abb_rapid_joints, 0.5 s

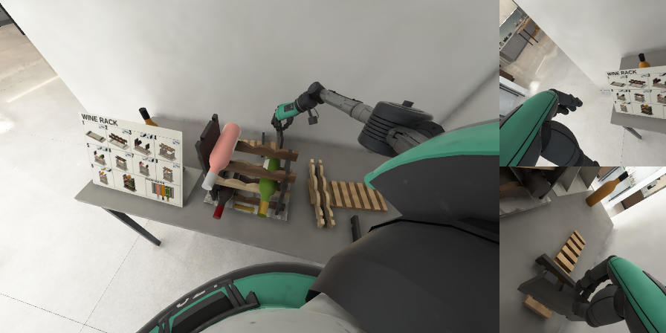R joints 59 49 -63 38 115 -55 -95, 585 -456 136, 22 -13 -97, 52 86 0, 7, tips 15 35 125, 24 56 127, 6 58 126, -10 41 63, -21 39 57. L joints 71 49 -16 97 57 -114 17, 484 355 567, 0 0 -100, -100 0 0, 96, tips 15 12 123, 21 -106 124, 4 -106 125, -13 -107 122, -28 -104 102. Torso joints 365. Base. Head -27 50. Camera 80 -35 657, 55 -29 -78, -45 -89 1
T_ROB_R: MoveAbsJ [58.6,48.7,-63.0,37.9,114.6,-55.3,-95.2], vmax, fine, tool0;
T_ROB_R: g_MoveTo 7.3;
T_ROB_R: Set_thumb [14.8,35.0,124.9];
T_ROB_R: Set_index [24.3,56.4,126.6];
T_ROB_R: Set_middle [5.9,58.1,125.7];
T_ROB_R: Set_ring [-10.1,40.5,63.3];
T_ROB_R: Set_little [-21.1,39.4,57.3];
T_ROB_L: MoveAbsJ [71.0,49.3,-15.7,97.0,56.6,-114.1,17.1], vmax, fine, tool0;
T_ROB_L: g_MoveTo 96.0;
T_ROB_L: Set_thumb [15.0,12.0,123.1];
T_ROB_L: Set_index [21.1,-105.7,124.2];
T_ROB_L: Set_middle [4.0,-106.2,125.3];
T_ROB_L: Set_ring [-12.6,-106.9,121.5];
T_ROB_L: Set_little [-28.2,-104.4,102.2];
Set_torso [365.0];
Set_base [0.0,0.0,0.0];
Set_head [-26.9,50.0];

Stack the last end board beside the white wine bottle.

T_ROB_R: MoveAbsJ [64.0,56.8,-65.8,50.4,112.5,-57.9,-85.1], vmax, fine, tool0;
T_ROB_R: g_MoveTo 0.0;
T_ROB_R: Set_thumb [16.1,47.8,120.9];
T_ROB_R: Set_index [22.7,48.6,123.8];
T_ROB_R: Set_middle [5.4,51.6,122.7];
T_ROB_R: Set_ring [-10.0,41.5,57.6];
T_ROB_R: Set_little [-20.9,39.9,53.1];
T_ROB_L: MoveAbsJ [70.9,49.3,-15.7,97.1,56.6,-114.0,17.1], vmax, fine, tool0;
Set_base [0.3,0.0,0.0];
Set_head [-26.8,50.0];
